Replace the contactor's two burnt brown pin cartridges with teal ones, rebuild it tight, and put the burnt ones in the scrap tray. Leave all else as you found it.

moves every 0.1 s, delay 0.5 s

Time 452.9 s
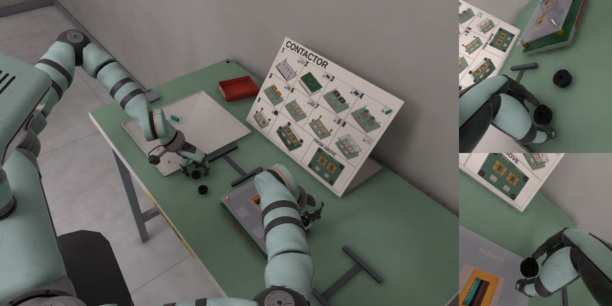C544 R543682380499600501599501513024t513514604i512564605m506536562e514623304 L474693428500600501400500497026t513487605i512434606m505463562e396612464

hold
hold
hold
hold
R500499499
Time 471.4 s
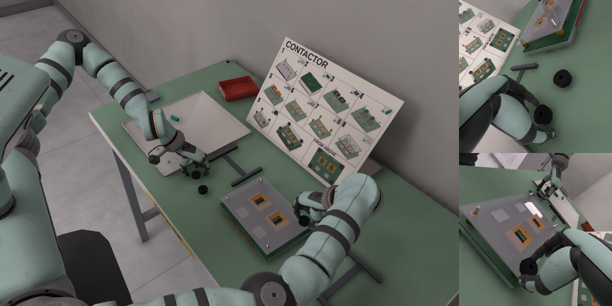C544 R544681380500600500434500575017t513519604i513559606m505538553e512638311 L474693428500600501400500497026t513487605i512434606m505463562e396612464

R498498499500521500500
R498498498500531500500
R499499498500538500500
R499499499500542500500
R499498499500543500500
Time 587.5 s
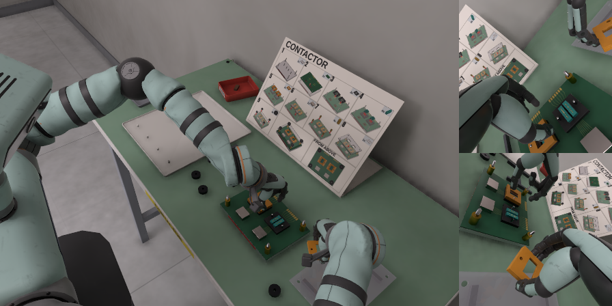C544 R549678359500600499502501600038t512513604i518564605m504565605e513637273 L523676390500600500414500448021t513484604i513437606m505464562e445605420

R488499514500514500500 L478498527500506500500
R488499514501514500500 L478498527500506500500
R487499513500515500500 L478498528500506501500
R488498512500515500500 L478498528500506501500
R488498512500515500500 L478498527500506500500
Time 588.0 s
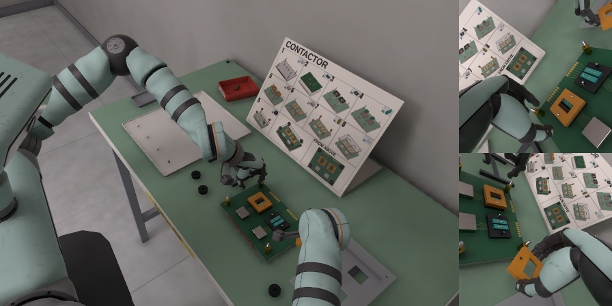C544 R542678366500600500533500594038t512513604i518564605m504565605e513634275 L510675407499600500408500461022t513484604i513436606m505464563e430602440

R488497513500515500500 L477498526500506500500e472501516
R488498513500515500500 L477498525500506501500
R487499514500515500500 L478498526500506501500
R486502515500514500500 L479497526500506500500
R488507513500511500500 L481498524500506500500
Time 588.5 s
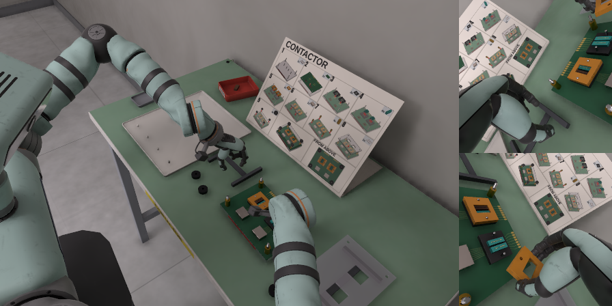C544 R536678374500600500558500581038t512513604i518564605m504565605e515632281 L498675422500600501404500472022t513484604i513436606m505464563e414603454

R491511510500508500500 L483498519500505500500
R494511505500505500500 L487497513500503500500
R498509500 L492498508500502501500
R499505498e499501502 L496498503
hold
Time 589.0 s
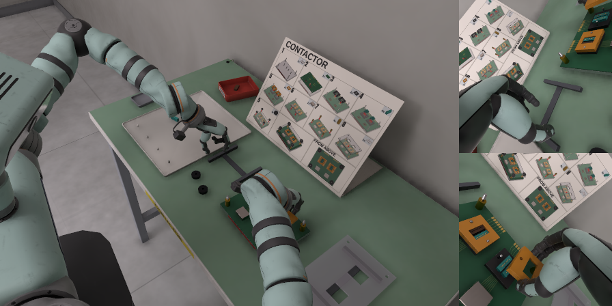C544 R530678381499600500577500564038t512513604i518564605m504565605e515632291 L487674435500600501402500482022t513484604i513436606m505464563e400603460

hold
hold
hold
hold
R500498499t503521495m499492498 L500499498
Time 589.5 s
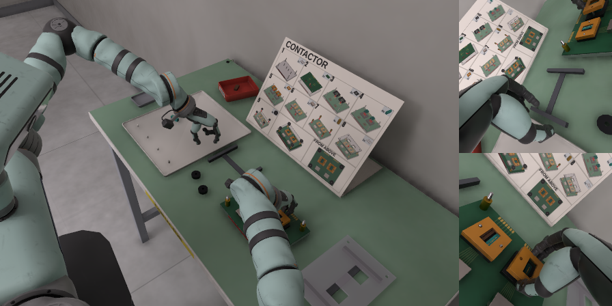C544 R528684384499600500582501557038t512513604i518564605m504565605e515634296 L481674442499600500401499488022t513484604i513436606m505464563e392604462

hold
R500498498
hold
hold
hold
R500499500501500500500
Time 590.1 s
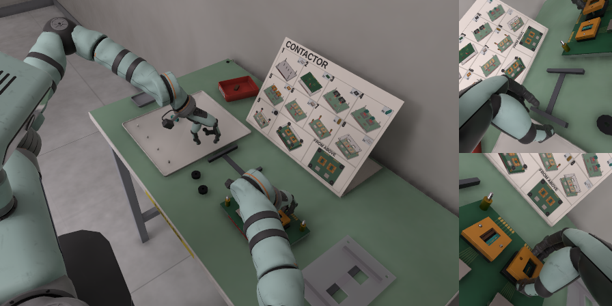C544 R528684384499600500582500557038t513513604i517564605m503565605e515633296 L482674442499600500401499488022t513484604i513436606m505464563e392604462

R500499500502499500500
R500500500502498500500
R499500500502498500500t500521496
R499500500503499500500
R499500500503499500500
R499499499502499500500
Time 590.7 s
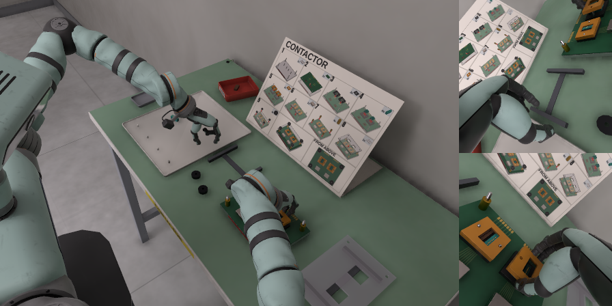C544 R528684384499600501581500558038t514514604i517564605m503565605e515634295 L482674442499600500401499488022t513484604i513436606m505464563e392604462

R499498499502499500500
hold
R500499499
hold
hold
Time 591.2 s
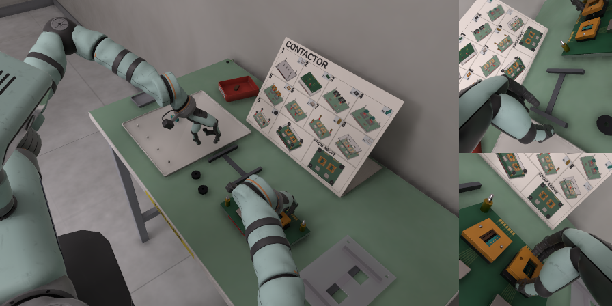C544 R528685384499600506580497560038t513513605i517564605m503565605e515635293 L482674442499600500401499488022t513484604i513436606m505464563e392604462

hold
hold
R499499499499500500500
R499499498
R499499498499501499500
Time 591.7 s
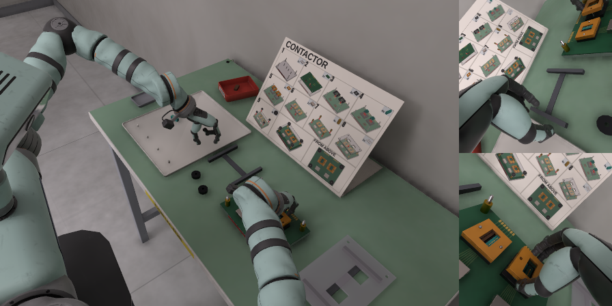C544 R528685384499600507580497560038t513513605i517564605m503565605e515636292 L482674442499600500401499488022t513484604i513436606m505464563e392604462

R499499498498501499500t500521495m501492498
R499499499
R499500499
R499500499
R499501499
R499501499
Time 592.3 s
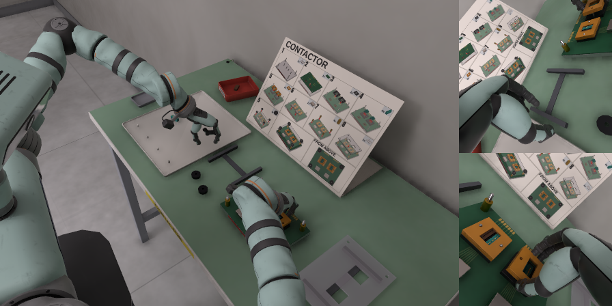C544 R528685384500600505580497560038t513513605i517564605m503565605e515635293 L482674442499600500401499488022t513484604i513436606m505464563e392604462

R499502499
R499502500
R499498499
hold
hold
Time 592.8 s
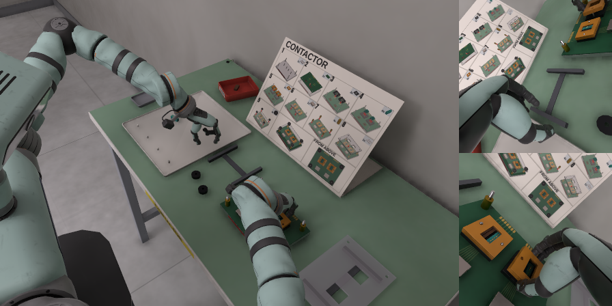C544 R528686384500600504580498560038t512514604i517564605m504565605e515636293 L482674442499600500401499488022t513484604i513436606m505464563e392604462

hold
hold
hold
hold
R499499500499501500500
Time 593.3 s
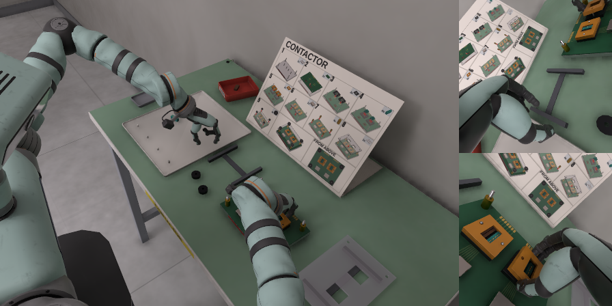C544 R528686384500600504580498560038t512514604i517564605m504565605e515636293 L482674442499600500401499488022t513484604i513436606m505464563e392604462

R499498500498501500500
R499498500498500499500
R499498500497501498500
R499498500496501498500
R499498500496501498500
R499498500497501498500
R499498500497501498500
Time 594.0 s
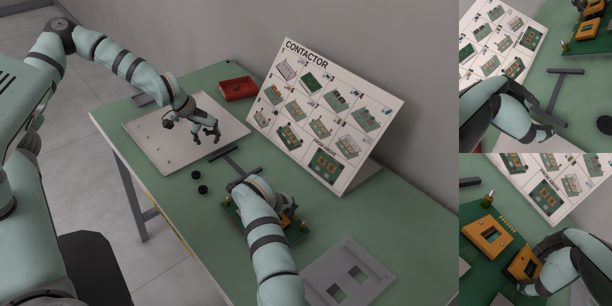C544 R528686384500600502581499559038t512513604i517564605m504565605e515635295 L482674442499600500401499488022t513484604i513436606m505464563e392604462

R499499500
R499500499
R499501499
R499501499
R499501499
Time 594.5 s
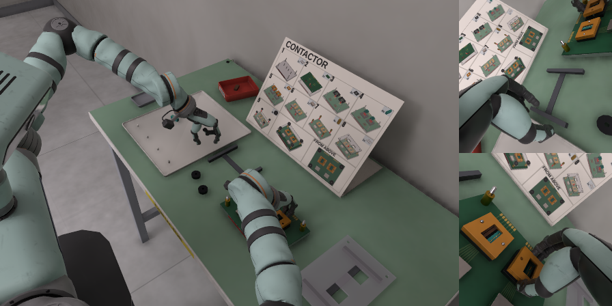C544 R528686384504600495582500558038t512513604i517564605m504565605e515634298 L482674442499600500401499488022t513484604i513436606m505464563e392604462

R499501499
Rt502521495
R499500499
R499500499
R500500499
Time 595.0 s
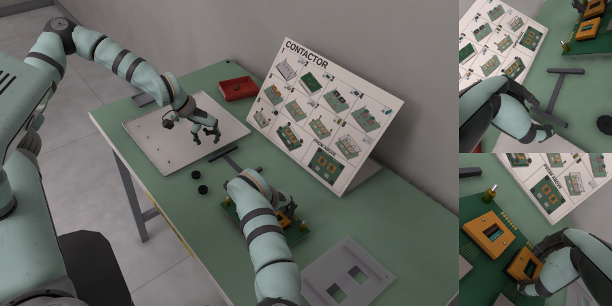C544 R528687384504600494582500557038t512513604i517564605m504565605e515634299 L482674442499600500401499488022t513484604i513436606m505464563e392604462

R500500499
hold
hold
R499500499
R499502499
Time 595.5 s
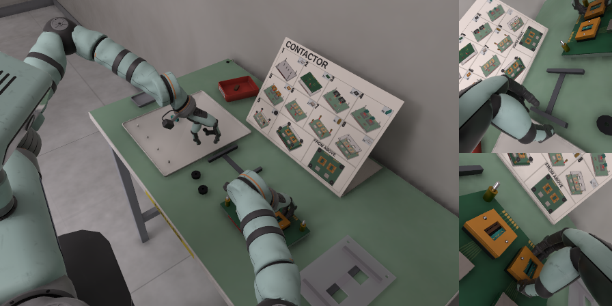C544 R528688384504600494582500557038t512513604i517564605m504565605e515635299 L482674442499600500401499488022t513484604i513436606m505464563e392604462

R499503499
hold
R499503499
hold
R499504499t503521496i500488498
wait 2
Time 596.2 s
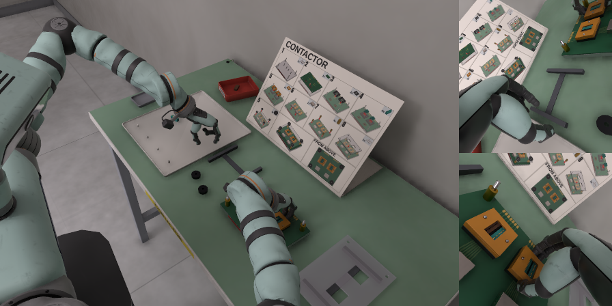C544 R528688384505600495582499557038t512513604i517564605m504565605e515635299 L481674442499600500401499488022t513484604i513436606m505464563e392604462

hold
R499502499
R499500499
R499500499
R499499499
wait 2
Rt502517497i500491499m500494499
Rt501506500i500497500m500498500
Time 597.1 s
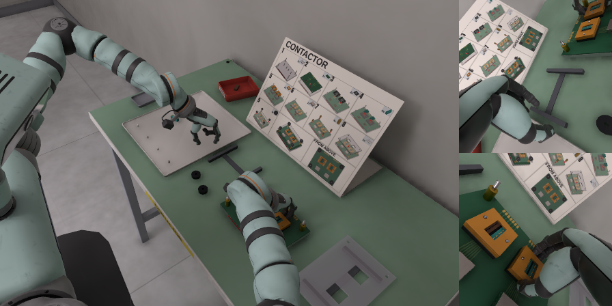C544 R528688384504600494582500557038t512513604i518564605m504565605e515635299 L482674442499600500401499488022t513484604i513436606m505464563e392604462

Rt500499500i500501500m500501500
Rt500499500i500501500m500501500
Rt500498500i500502500m500502500
Rt500498500i500502500m500502500
Rt500495500i500505500m500505500
Rt500495500i500505500m500506500
Ri500504500
hold
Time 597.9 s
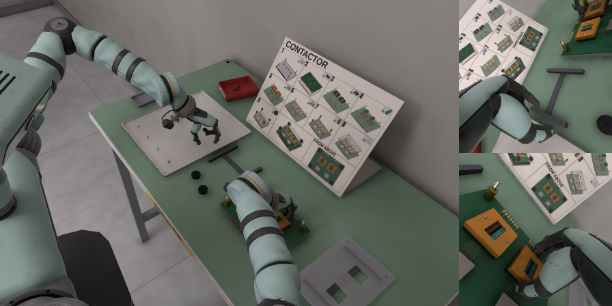C544 R528688384504600494582500557042t513511604i518566605m504566606e515635299 L482674442499600500401499488022t513484604i513436606m505464563e392604462

Ri500501500
hold
R500498499
R500495499t500501500
R499490499
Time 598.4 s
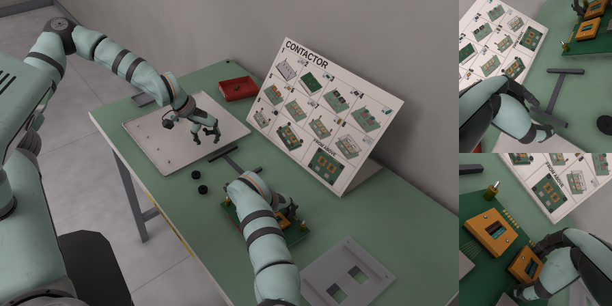C544 R528688384504600494582500557054t512506605i518572605m504573606e515635299 L482674442499600500401499488022t513484604i513436606m505464563e392604462

R498486500
R497485502
R494489507501500501500
R490493512
R488496514502500501500
R488498515502500502500
R488498515502500502500
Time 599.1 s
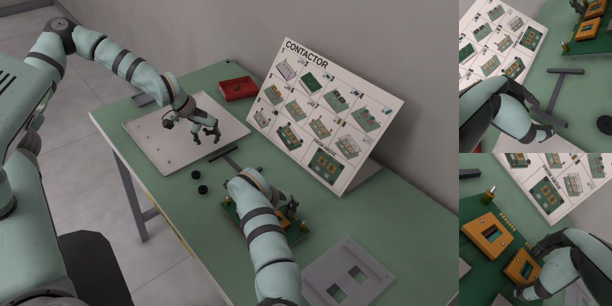C544 R528685384504600494582500557054t512506604i518572605m504573606e515634299 L482674442499600500401499488022t513484604i513436606m505464563e392604462

R488499514503500501500
R488500513503500501500
R490503512
R494507507501500501500
R497511502
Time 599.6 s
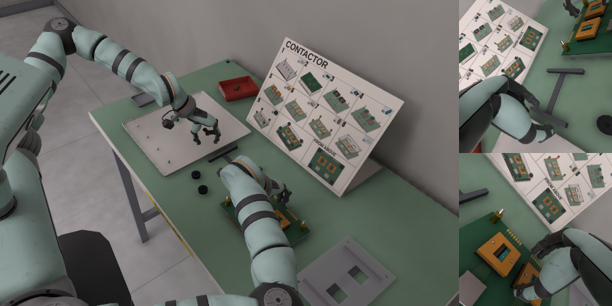C544 R523682392501600497582501557054t512506604i518572605m504573606e514633306 L482674442499600500401499488022t513484604i513436606m505464563e392604462

R499509500
R499506499
R499503499
hold
hold
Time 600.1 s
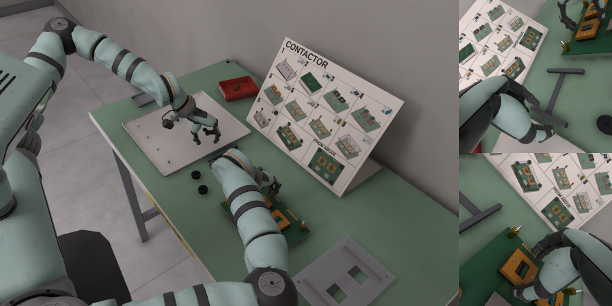C544 R518684398500600500582500557054t512506604i518572605m504573606e513635311 L482674442499600500401499488022t513484604i513436606m505464563e392604462

Rt500503500i500497500m500497500
Rt500505500i500495500m500495500
Ri500495500m500495500
Rt500505500i500495500m500495500
Rt500504500i500495500m500495500
Rt500504500i500498500m500494500
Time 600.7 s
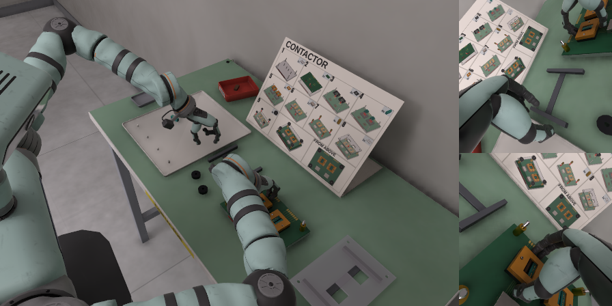C544 R518688399499600500582501557054t512506605i518572605m504573606e512637311 L482674442499600500401499488022t513484604i513436606m505464563e392604462

Ri500497500m500498500
Rt501514498i500491499m500496499
Rt502524494i499484497m500492497
Rt502527493i499482496m500490497
Rt502528493i499480496m500488497
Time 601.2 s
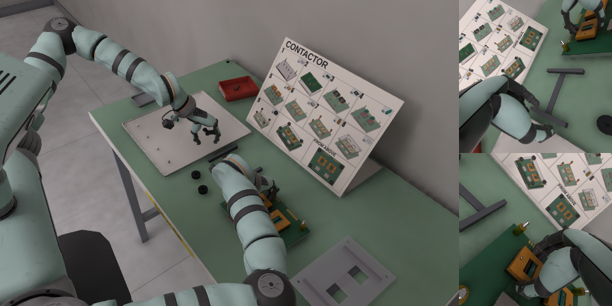C544 R518688399499600500582500557041t513512605i518566605m504566606e512637311 L482674442499600500401499488022t513484604i513436606m505464563e392604462

Rt502527493i500480495
hold
R499497498t502528492
R499495498
R498495499
R498495499
R498495499
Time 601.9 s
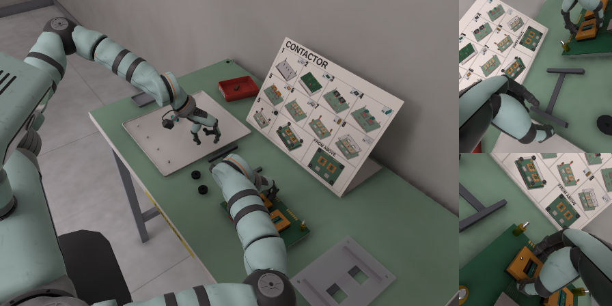C544 R518688399499600500582500557038t513514605i518564605m503565605e512637311 L482674442499600500401499488022t513484604i513436606m505464563e392604462

R499495499
R499495499
R499494499
R499494499
R499495499
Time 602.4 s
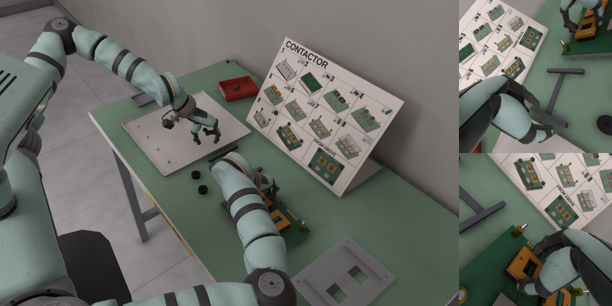C544 R518686399499600500582500557038t513514605i518564605m503565605e512636311 L482674442499600500401499488022t513484604i513436606m505464563e392604462

R500496499
R500497499
R499497499
hold
hold
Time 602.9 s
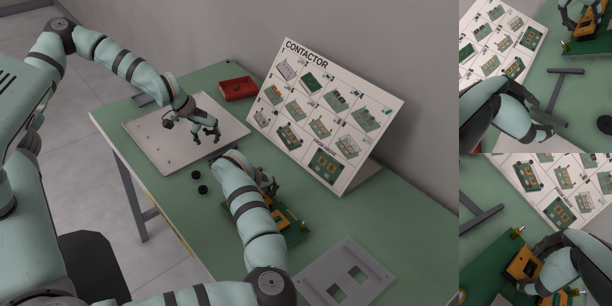C544 R518684399499600500582500557038t512514605i518564605m503565605e512635311 L482674442499600500401499488022t513484604i513436606m505464563e392604462

hold
Lt500501500i500499500
Lt500506501i500493501
Lt500515501i500484500
Lt500522500i500478499
Lt500520498i500482497
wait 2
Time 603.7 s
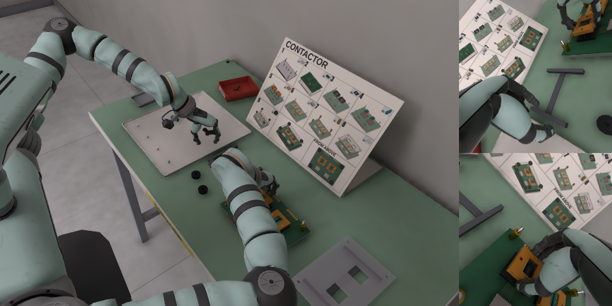C544 R518684399499600500582500557038t512514605i518564605m503565605e512635311 L482674442499600500401499488022t513484604i513436606m505464563e392604462

hold
hold
Lt500501500
R500496498 L500498498t500493501i500507501
R500491498 L502498495500499500500t500488497i500515493
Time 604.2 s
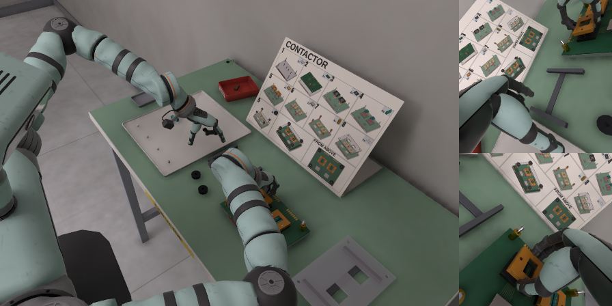C544 R518684399499600500582501557038t512514605i518564605m503565605e512635311 L482674442499600500401499488057t513508604i513412604m505464563e392604462

R500486498500499500500t503528492 L506499492500497500500t500485491i500517488
R503484494500497500500 L509499488500495500500t500488488i500512488
R507486489500494500500 L511498485500495500500t500490489i501510493
R512491483500491500500 L513498482501495500500t501490494i501503498
R515495478500489500500 L514499481501494500500t500496497i500503499
R516498476500487500500 L515499482500494499500t500497499i500502500
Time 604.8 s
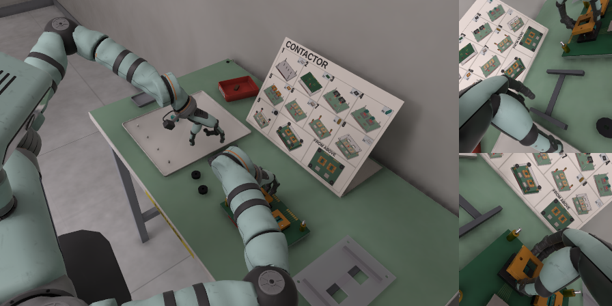C544 R518681399499600500582500558038t512514605i518564605m503565605e513634311 L483674441499600500401499487045t513501603i512424601m505464563e393604462

R516498477500487500500 L514499483500494499500i500502500
R516498478500487500500 L513500483500494500500t500501500i500501500
R516498478500487500500 L513500484500495500500t500501500i500501500
R516497478500487500500 L514500484500495500500t500498499i500503499m500500499
R514498479500487500500 L514499484500494500500t500498500i500501500
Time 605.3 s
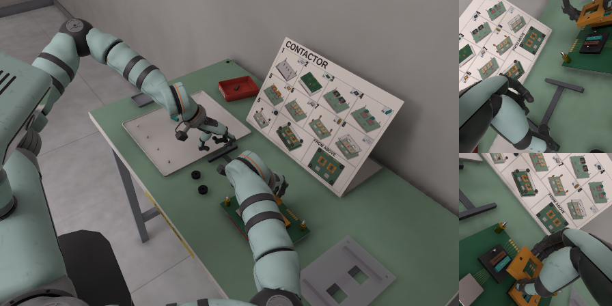C544 R524677391500600500572500570038t513514605i518564605m503565605e515632302 L490674433499600501403499477025t513487591i513435591m505464563e403603459

R512498483500487500500 L513499483500494499500i500502500
R509499488500487500500 L512499483500494499500i500499500e522499484
R507499491500487500500 L511499483501495500500i500499500m500500501e521496482
R506498493500488500500 L511500483500495500500
R505498494500488500500 L513500483500494499500
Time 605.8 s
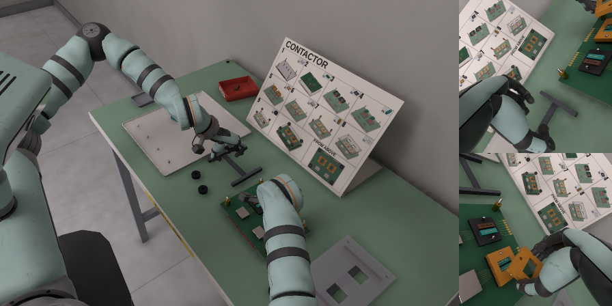C544 R533676379500600500552500586038t513514605i518564605m503565605e515634286 L498675424498600500406499466022t513486590i514438591m505464562e415603453

R505498493500487500500 L513500484500494499500
R505498493500487500500 L512500484500495500500
R505498493500487500500 L512499483500495500500
R505499493500487500500e500502503 L513499484500494499500
R505499493500487500500 L512500485500494499500
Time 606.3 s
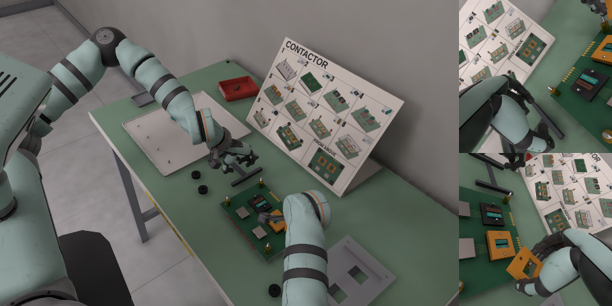C544 R538676373500600500529500596038t513514605i518564605m503565605e514635280 L506675414499600500410499456022t513485591i514437591m505464563e426601444

R505498493500487500500 L510504485500496500500
R505499493499487499500 L508508487500497500500
R505499494499487499500 L505513491
R505498494500488500500 L502516495
R504499494500489500500 L500516498
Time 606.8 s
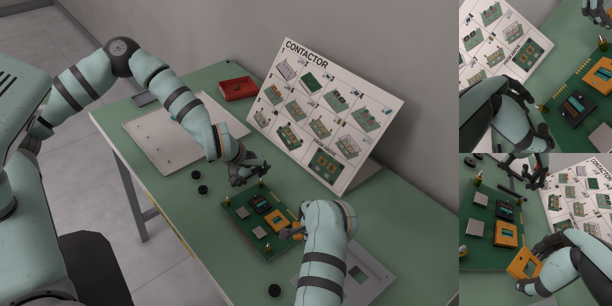C544 R542676369499600500504500600038t513514605i519564605m503565605e514637279 L514676406499600500416499446022t513485591i514437591m505464563e436602434

R503499495499491500500 L499514499
R502498497499494500500 L498510500
R501498499500496499500 L497505500
L498501500
R498498500
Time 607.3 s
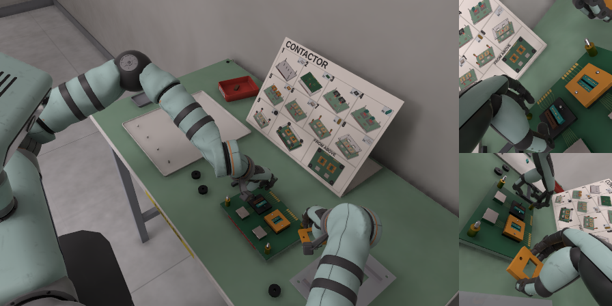C544 R546677365500600500480500598038t513514605i519564605m503565605e514639281 L518683400498600500418498443022t513485591i514437591m505464563e442607427

hold
hold
hold
hold
L497498502
R497498501
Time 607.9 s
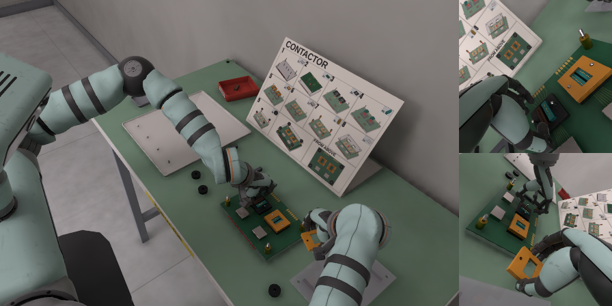C544 R547677364500600500471500596038t513514605i519564605m503565605e514639283 L518687400499600500418499443022t513485591i514437591m505464563e443610427

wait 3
L499499500
L499500500
L498501501
L499501501
L499501500
L499501499
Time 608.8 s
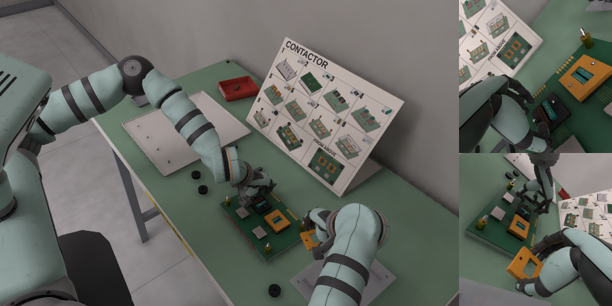C544 R547677364500600500471501596038t513514605i519564605m503565605e514639283 L517687400499600500418499443022t513485591i514437591m505464563e443610427

L499502499
L498502500
L498502501
L498502500
L499502500
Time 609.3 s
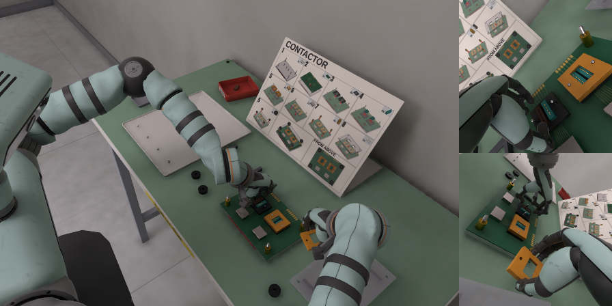C544 R547677364500600499471501596038t513514605i519564605m503565605e514639283 L518689400499600500418499443022t513485591i514437591m505464563e443611427

L499501501
L499501501
L499498500t501500500i500499501
hold
hold
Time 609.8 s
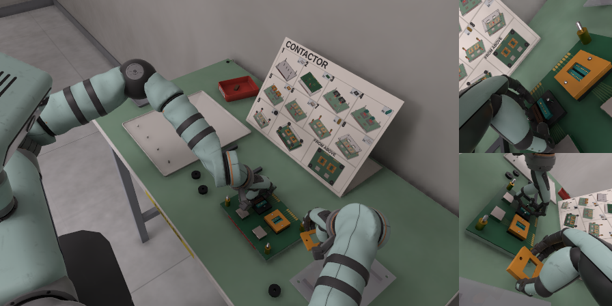C544 R547677364500600499471501596038t513514605i519564605m503565605e514639283 L517691400499600500418499443022t513485591i514437591m505464563e444612427

hold
hold
Li499499501
L498499501t500495500i500505501
Li500505500
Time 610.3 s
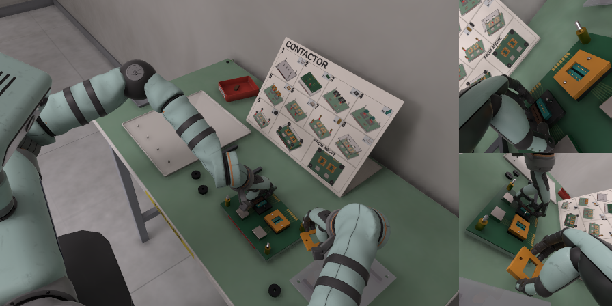C544 R547677364500600499471501596038t513514605i519564605m503565605e514639283 L518691400499600500418499443022t514485590i514437591m505464563e444613427

Li501505500
Lt500502500i501505500
L499499500t500502500i500501500
Lt500498499i500502499m500500499
Lt500494498i500504498m500500497
hold
Rt504528492i498481495m501490497 Lt500496499m500500497
